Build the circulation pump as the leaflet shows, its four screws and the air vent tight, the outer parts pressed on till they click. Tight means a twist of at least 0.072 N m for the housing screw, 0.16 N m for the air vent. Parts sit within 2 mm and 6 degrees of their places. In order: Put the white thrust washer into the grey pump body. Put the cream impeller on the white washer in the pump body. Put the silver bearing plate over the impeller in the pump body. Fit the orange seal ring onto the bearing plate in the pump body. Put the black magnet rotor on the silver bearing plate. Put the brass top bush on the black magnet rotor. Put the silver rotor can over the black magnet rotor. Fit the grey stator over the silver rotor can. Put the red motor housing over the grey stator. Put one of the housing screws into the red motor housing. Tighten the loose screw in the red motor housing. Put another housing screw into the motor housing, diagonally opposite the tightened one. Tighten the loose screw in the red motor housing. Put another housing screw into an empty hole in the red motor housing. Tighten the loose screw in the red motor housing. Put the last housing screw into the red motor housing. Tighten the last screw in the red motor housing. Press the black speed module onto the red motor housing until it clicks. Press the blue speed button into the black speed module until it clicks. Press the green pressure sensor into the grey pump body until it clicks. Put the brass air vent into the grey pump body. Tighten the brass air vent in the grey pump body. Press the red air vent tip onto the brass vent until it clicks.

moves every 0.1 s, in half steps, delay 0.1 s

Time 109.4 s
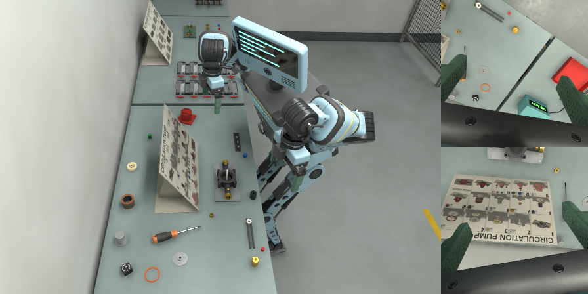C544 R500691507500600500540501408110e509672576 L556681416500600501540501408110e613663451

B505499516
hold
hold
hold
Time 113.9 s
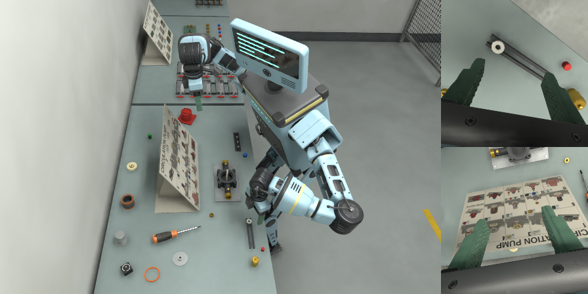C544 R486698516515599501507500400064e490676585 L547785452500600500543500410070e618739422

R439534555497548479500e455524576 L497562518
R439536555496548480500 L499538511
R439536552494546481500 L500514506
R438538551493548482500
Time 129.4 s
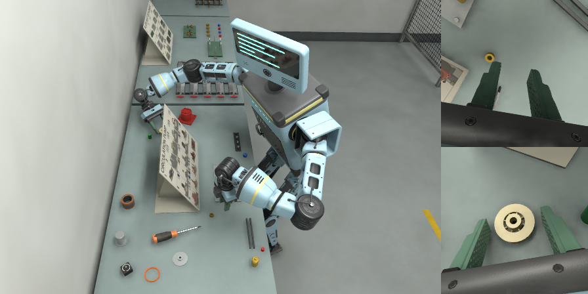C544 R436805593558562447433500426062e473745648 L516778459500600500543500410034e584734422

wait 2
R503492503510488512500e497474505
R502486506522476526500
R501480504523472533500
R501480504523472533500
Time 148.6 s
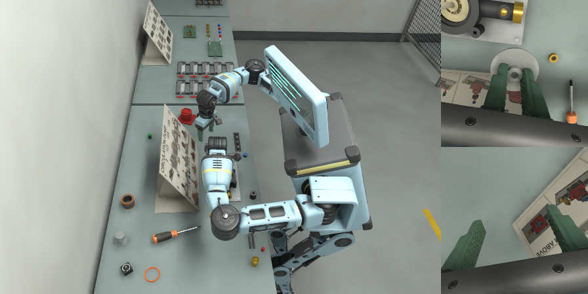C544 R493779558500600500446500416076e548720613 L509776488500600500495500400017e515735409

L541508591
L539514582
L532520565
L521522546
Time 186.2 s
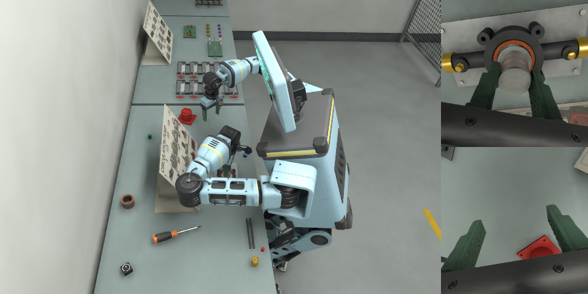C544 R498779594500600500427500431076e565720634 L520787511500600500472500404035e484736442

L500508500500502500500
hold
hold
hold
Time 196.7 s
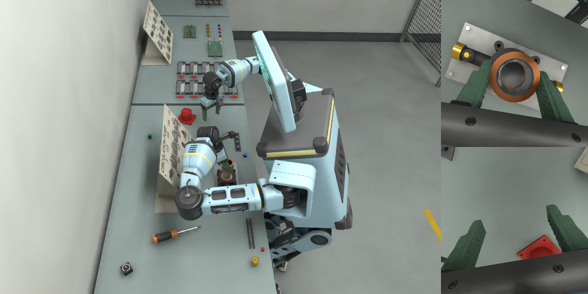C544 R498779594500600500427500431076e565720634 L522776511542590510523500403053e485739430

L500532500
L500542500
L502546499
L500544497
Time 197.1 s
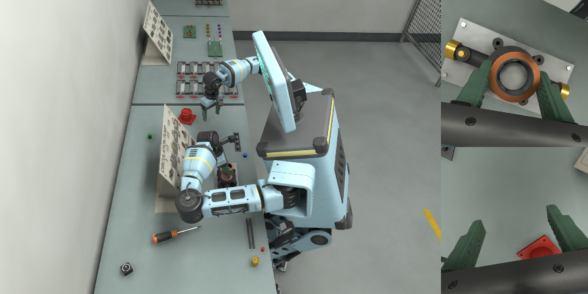C544 R498779594500600500427500431076e565720634 L522783511542590510523500403053e485743429

L499526498
L500508500
hold
hold
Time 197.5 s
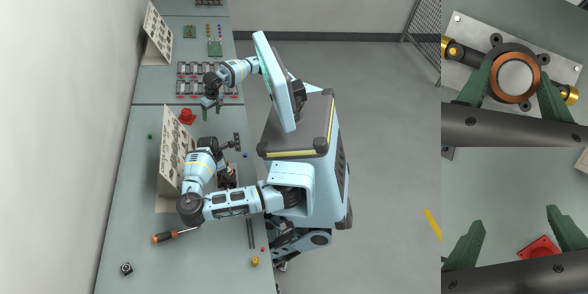C544 R498779594500600500427500431076e565720634 L522789511542590510523500403053e486746429

L500502503
L500500503
hold
L500500503
hold
L500500503
L500502503498500501510
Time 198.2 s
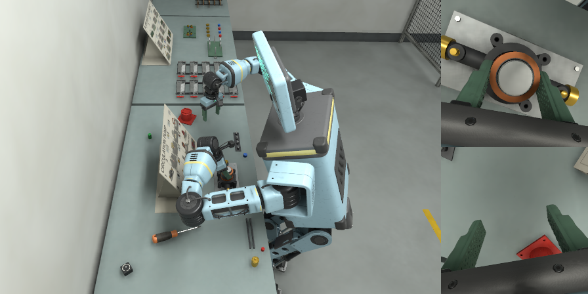C544 R498779594500600500427500431076e565720634 L522789511542590510523500403053e486746429

L500502503498500501506
L501500502500500500500
L500500500
hold
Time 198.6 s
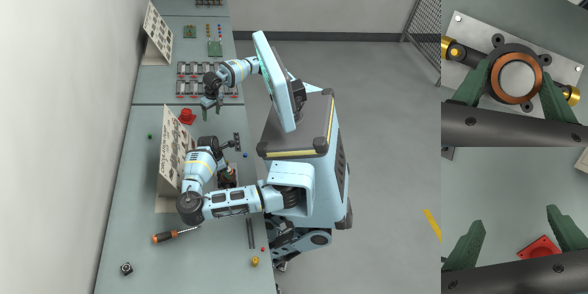C544 R498779595500600500427500431076e565720634 L522789511542590509523500403059e486746430

hold
hold
R474502519 L500462500
R449502539 L498428494500498503500
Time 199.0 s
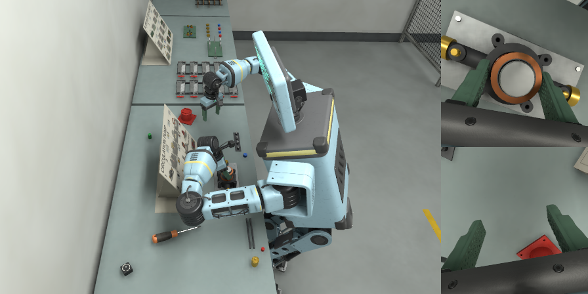C544 R498779595500600500428500431076e565720634 L522789511542590509523499403059e486746429

R434504552 L486424475500494506500
R426508555 L477442449498492507491e502454448
R422510557 L467466425498492507500
R423512558 L459490409498492507500
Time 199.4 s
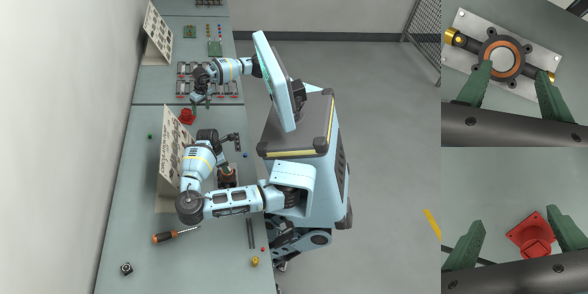C544 R482780606501600500427500431076e558721630 L518774503537592511527500404050e485737424

R425518557 L453502406497492508500
R431518552 L452506407497492508500
R444522543 L449506407495492507500
R461522531 L447506408495492507500
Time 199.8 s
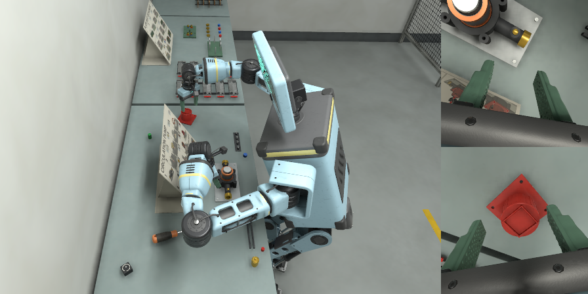C544 R467784618501600500427501431076e545725621 L507774483531594512534500406050e492735402

R479516515 L446506409497492508500
R492506507500500503500 L443508412497492508500
R498500501 L441510413495492510500e548488443
L438510416495492510500e545488451
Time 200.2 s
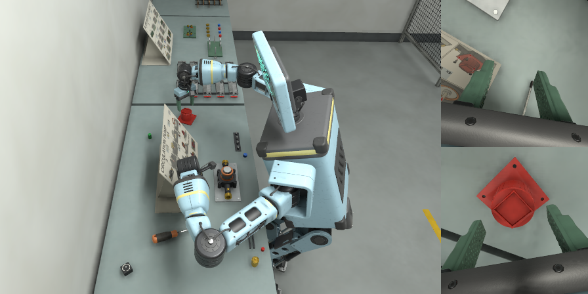C544 R463787621500600500427500431076e540727615 L495776463525596511540500408050e503734385

L435510416495492507500e540492460
L434512417495492507500
R500500500 L431512420495492510500
L431514422495492510500
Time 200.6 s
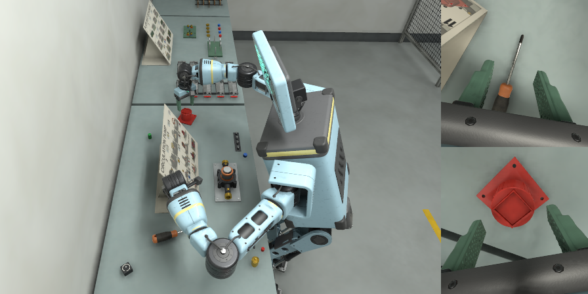C544 R463787621500600500428500431076e540727616 L480778445518598510545500411050e513732376

L428514425495492507500
L426516426495492507500
L425518428494492508500
L422518430494490508500
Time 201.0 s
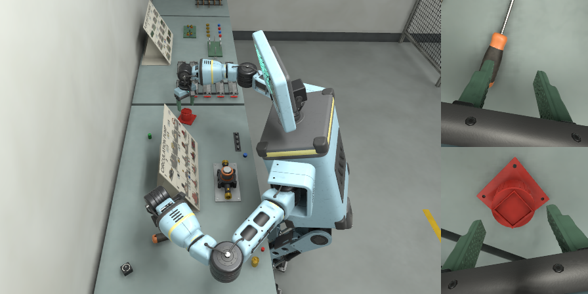C544 R463787621500600500427500431076e540727616 L464782428513599508551500414050e516732374

L420518434495490510500
L420518434495492510500e479498515
L417518437494492508500
L417518440494492508500
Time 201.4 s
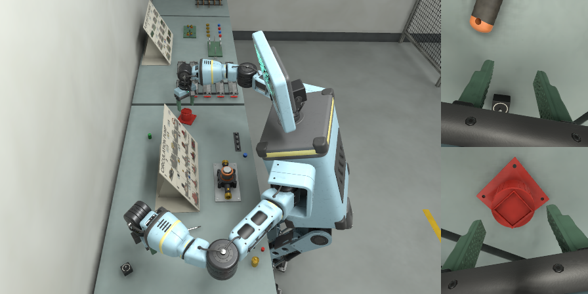C544 R463787621500600500428500431076e540727616 L446786413507600505556500417050e513733376

L420520447494492508500
L425522453494494508500
L440524464495494507500
L458524476497496505500
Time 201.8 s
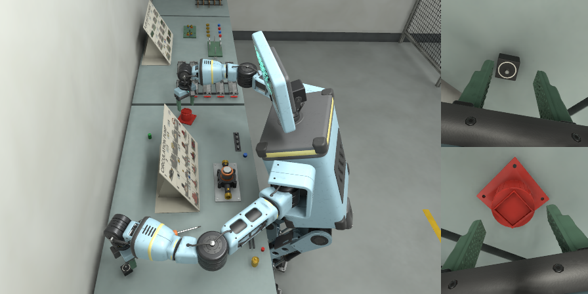C544 R463787621500600500427500431076e540727616 L431789403503600501561500420050e505734383

L477514488
hold
hold
hold
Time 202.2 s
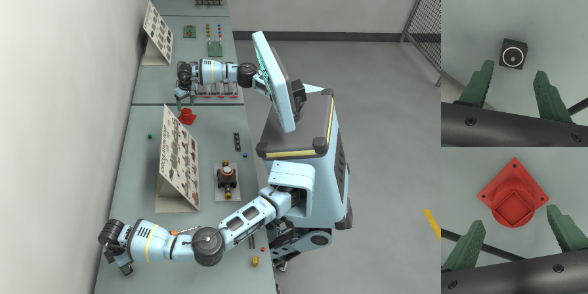C544 R463787621500600500427500431076e540727616 L425793399501600500562500421050e502736387

R503538500
R504572499502500499492
R503566500
R500536500
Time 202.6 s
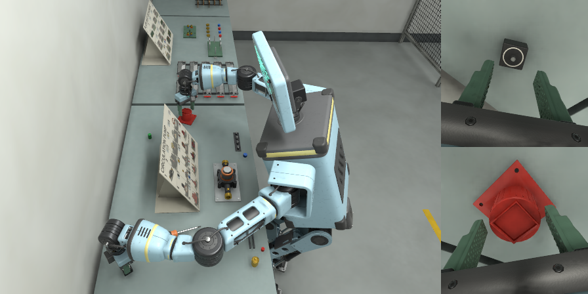C544 R464796621501600500428501431067e540731616 L425793400500600500562500421050e502736387

R501514502
R501506502
hold
hold
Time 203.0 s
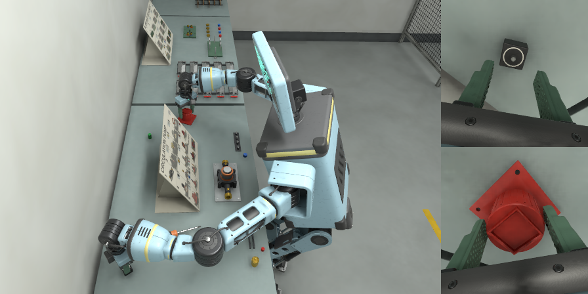C544 R464800621500600500427500431068e540734615 L425792400500600500562500421050e502736387

R499500498500500500482
hold
hold
hold
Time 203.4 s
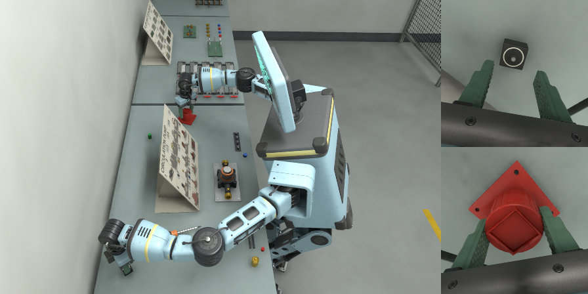C544 R463800621500600500427501431059e540734615 L425793400500600500562500421050e502736387

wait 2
R508470485500498500500e510474512
R516440470500496500500
R525426449498494501500
R535434433499492498500
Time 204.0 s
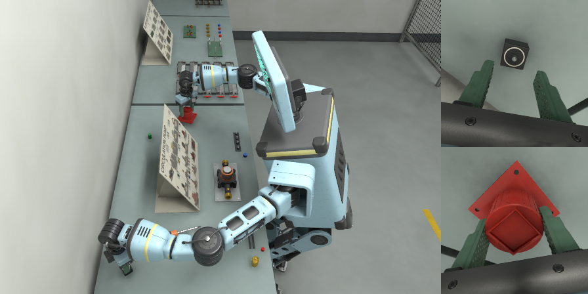C544 R465793618500600501429500430059e542729618 L425792400500600500562500421050e502735387

R538436425499490498500
R540442421499492498500
R541446419500492500500
R540448418500492500500
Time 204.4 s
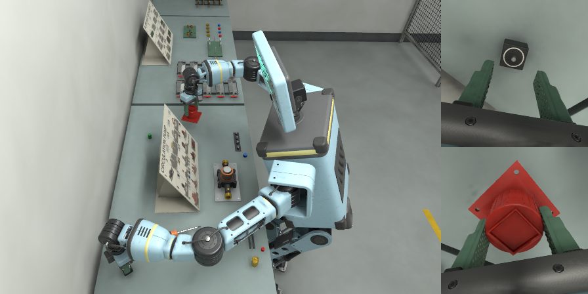C544 R472781604500600500433500426059e548721623 L425793400500600500562500421050e502735387

R542452417499492498500
R542456414499490498500
R543462412500490500500
R544466410500492500500e492474488
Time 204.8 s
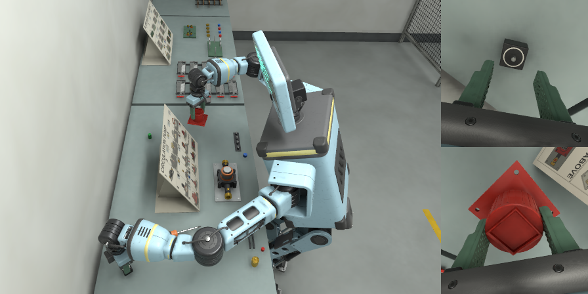C544 R483770584500600500438500422059e550716624 L425793400500600500562500421050e502735387

R544470410499492498500e487472482
R545476408499492498500
R545482408500492500500
R546492410500492500500
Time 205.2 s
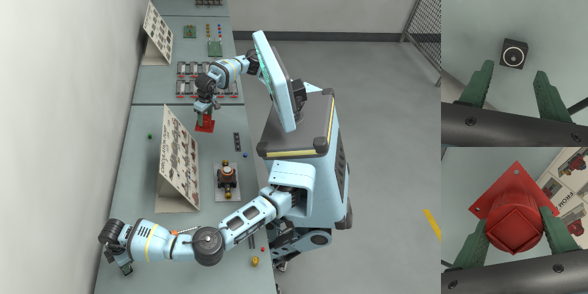C544 R493763564500600500443500418059e547711620 L425792400500600500562500422050e502735387

R547494407499490498500
R547500407499490498500
R545508408500492500500e465488453
R545512408500492500500e464488449
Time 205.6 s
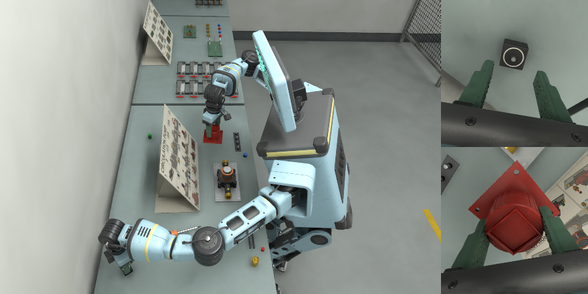C544 R503762544500600500449501414059e540709612 L425793400500600500562500421050e502735387

R545518411500492500500e463492442
R545524411499492498500
R540526418497492500500
R537532426500492500500
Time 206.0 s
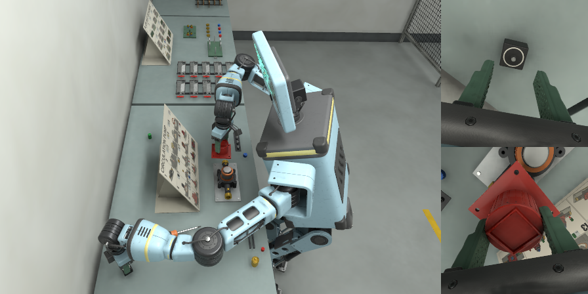C544 R513766524500600501454501411059e532707599 L425792400500600500562500421050e502735387

R528532444500494500500
R521528460500496500500
R511516480
hold
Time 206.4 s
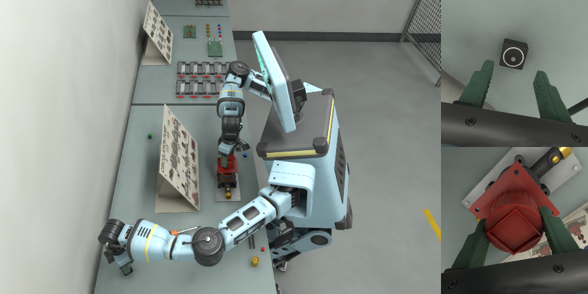C544 R520773511500600501458501409059e526710588 L425793399500600500562500421050e502736387

hold
hold
R496506498
R495512497
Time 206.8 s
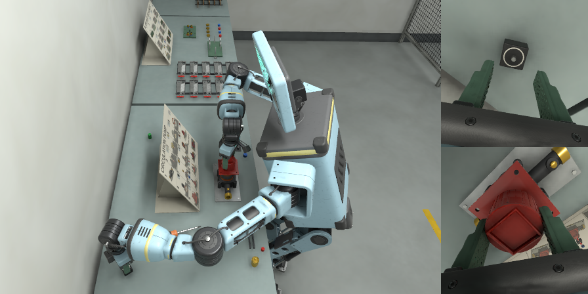C544 R520774510500600501458501409059e526710587 L425793400500600500562500421050e502735387

R497516500
R498520501498502501500
R500530500
R500540500
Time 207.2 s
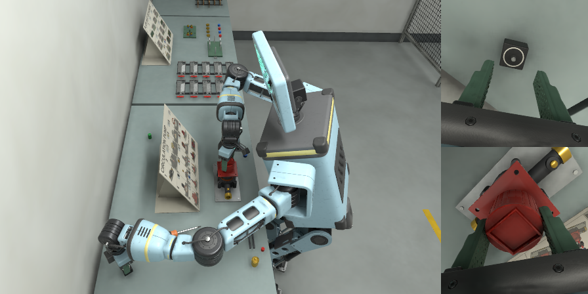C544 R520778510500600500458500409059e525712587 L425793400500600500562500421050e502735387

R501550502
R501566502e491530487
R500538497e495514491
Re500498500
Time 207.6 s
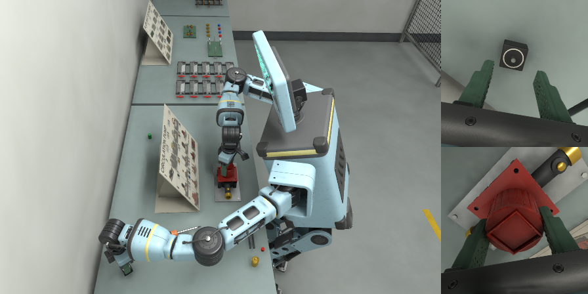C544 R520787510500600500458500409059e524718587 L425793400500600500562500421050e502736387

hold
hold
R500502500500500497510
R500502500500500497506
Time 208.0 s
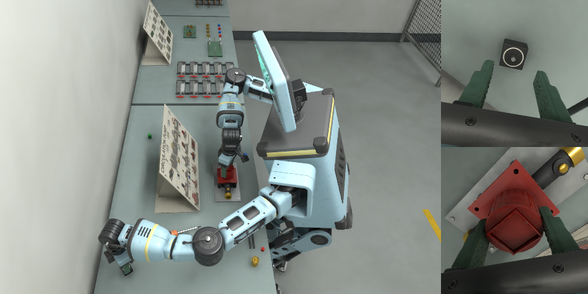C544 R520788510499600500458500409059e524717586 L426793400500600500562500421050e502735387

hold
hold
hold
hold
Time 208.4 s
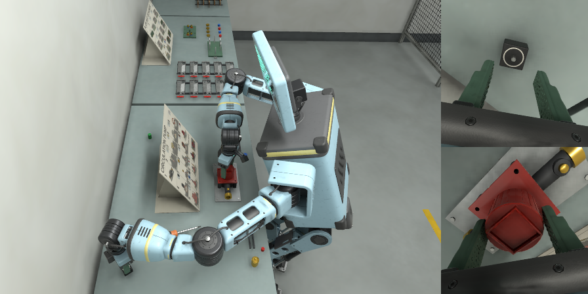C544 R520788510500600500458500409065e524718586 L425793400500600500562500421050e502735387

R500466500
R500432503
R506420516500494500500
R510428533500488500500
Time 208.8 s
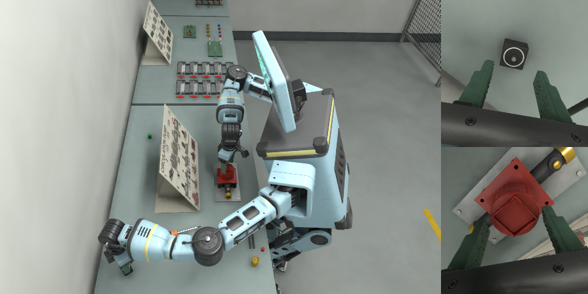C544 R520781510500600500458500409065e525714587 L425793400500600500562500421050e502735387

R517464562500486500500
R523506585500486500460
R527528596500486500460e547518589
R527532596502486499460e554516588
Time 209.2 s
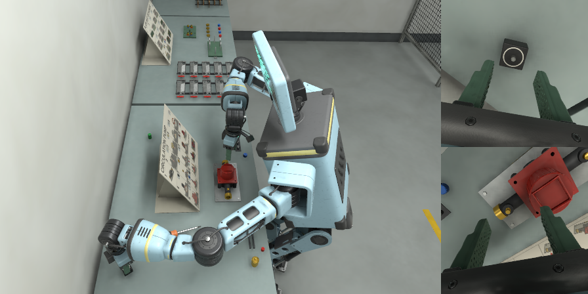C544 R524774526500600500468500405054e532711600 L425793400500600500562500421050e502735387

R527532593502484499471
R526534591500484500500
R524538593500486500500
R524538590502486499500
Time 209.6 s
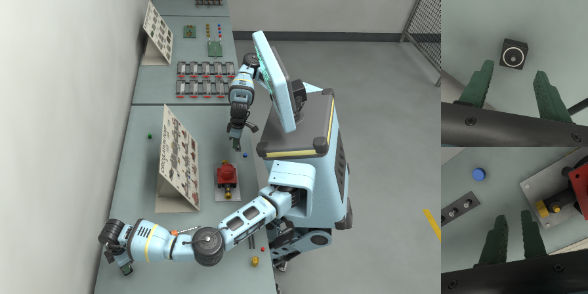C544 R529781546500600499480499402018e545716620 L425793400500600500562500421050e502735387

R525542584502488499500e581524560
R521546574502488499500e576522551
R512548548500490500500
R505546525500492500500
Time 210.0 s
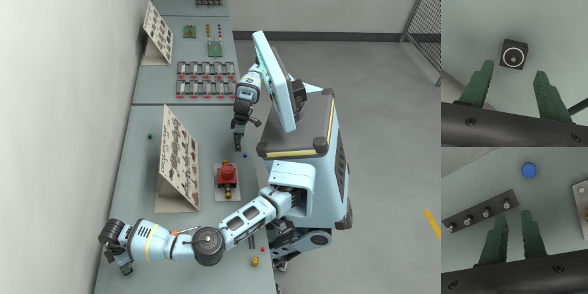C544 R534791564500600500489500401018e563722633 L426793400500600500562500421050e502736387

R502528509
hold
hold
hold
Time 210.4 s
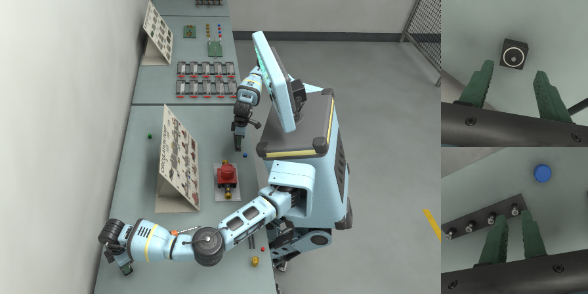C544 R535796565500600500492500400018e566726635 L425793400500600500562500421050e502736387

R497514500
R497526500
R500528500
R500524500
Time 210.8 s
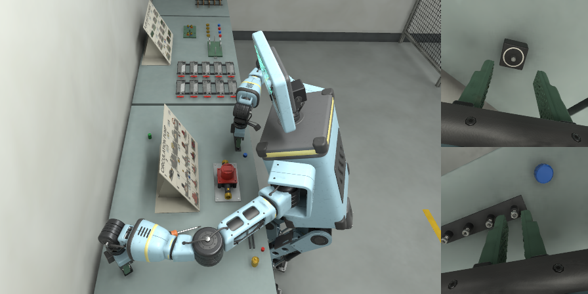C544 R534799565500600500492500400018e565728635 L425793400500600500562500421050e502736387

R500516500
hold
hold
R500500500501500502493
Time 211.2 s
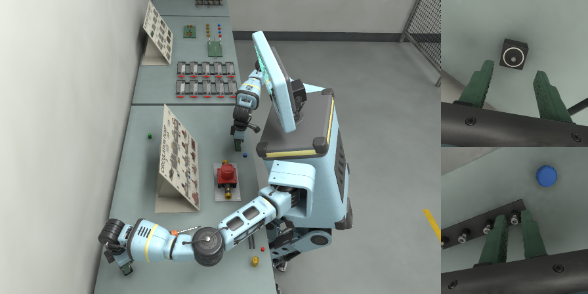C544 R534802565500600500492500400018e565730635 L425793400500600500562500421050e502736387

hold
hold
R500500500499500498496
hold
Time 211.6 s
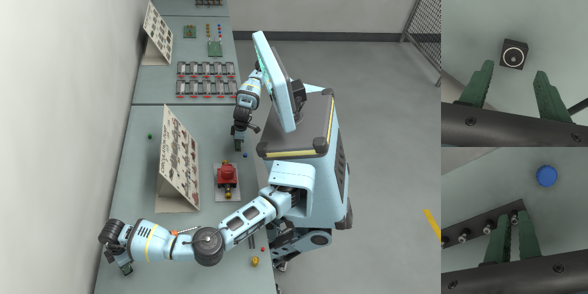C544 R534802565500600500492500400008e565730635 L425793400500600500562500421050e502736387

R500500500500500500500
R500500500500500500497
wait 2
R500464500500496500500
R499430496500486500500e502456499
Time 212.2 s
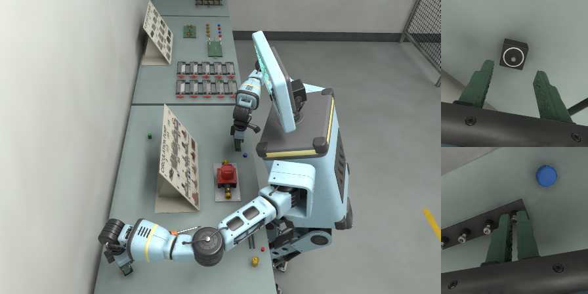C544 R535801565501600500492500400008e565730635 L425793400500600500562500421050e502736387

R498420476501464502500
R494428450500446500500
R487456424502438499500
R483482404502434499500e399480426
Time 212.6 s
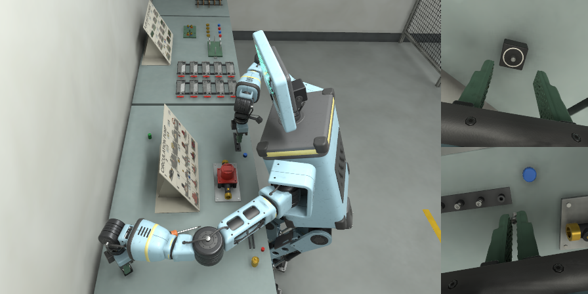C544 R534786560500600500517500401008e561720632 L426792400500600500562500421050e502735387

R484498395500434500500e400488415
R484502395500436500500e410496411
R486504398500438500500e422500409
R487508405497442500500
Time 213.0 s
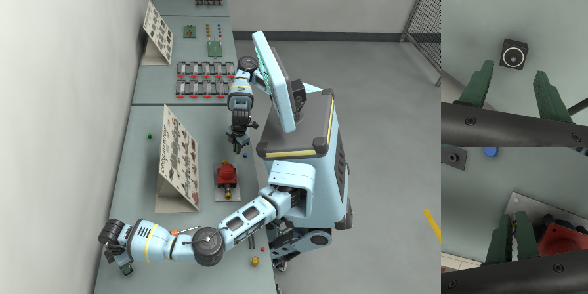C544 R530784535500600501567501426008e539718614 L425792400500600500562500421050e502736387

R489516423497452500500
R491518444500464500500
R495512470500480500500
hold
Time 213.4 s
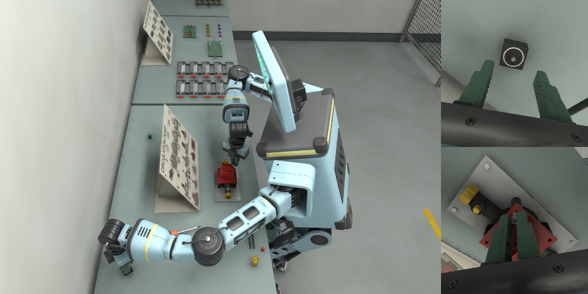C544 R528787520500600501588500452008e528720597 L425793400500600500562500421050e502735387

hold
hold
R500506500500500503500
R499512498503500503500
